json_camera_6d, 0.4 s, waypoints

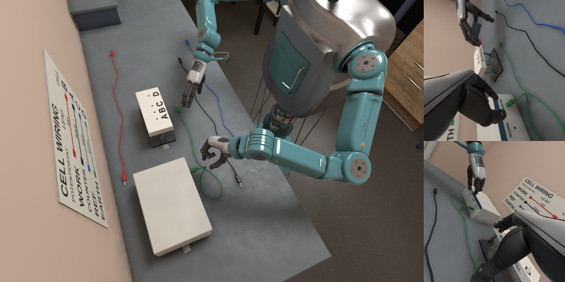R -71 -167 909, -19 74 65, -34 57 -75, 96, tips 15 -12 123, 21 106 124, 4 106 125. L -11 69 783, -42 69 59, 63 69 -35, 13, tips 15 -27 124, 16 -67 125, 6 -43 74. Base. Camera 1711, 6 -50 -87
{"right": {"position": [-0.071, -0.167, 0.909], "rotation": [0.921, 0.363, -0.144, -0.342, 0.570, -0.748], "gripper": 0.096, "thumb": [0.015, -0.012, 0.123], "index": [0.021, 0.106, 0.124], "middle": [0.004, 0.106, 0.125]}, "left": {"position": [-0.011, 0.069, 0.783], "rotation": [0.651, -0.225, 0.725, 0.632, 0.689, -0.355], "gripper": 0.013, "thumb": [0.015, -0.027, 0.124], "index": [0.016, -0.067, 0.125], "middle": [0.006, -0.043, 0.074]}, "base": [0.000, 0.000, 0.000]}

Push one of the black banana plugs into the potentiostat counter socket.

{"right": {"position": [-0.071, -0.167, 0.909], "rotation": [0.921, 0.363, -0.144, -0.342, 0.570, -0.748], "gripper": 0.096, "thumb": [0.015, -0.012, 0.123], "index": [0.021, 0.106, 0.124], "middle": [0.004, 0.106, 0.125]}, "left": {"position": [0.034, 0.087, 0.782], "rotation": [0.356, -0.430, 0.830, 0.897, 0.407, -0.173], "gripper": 0.012, "thumb": [0.015, -0.028, 0.124], "index": [0.016, -0.067, 0.125], "middle": [0.006, -0.043, 0.074]}, "base": [0.000, 0.000, 0.000]}
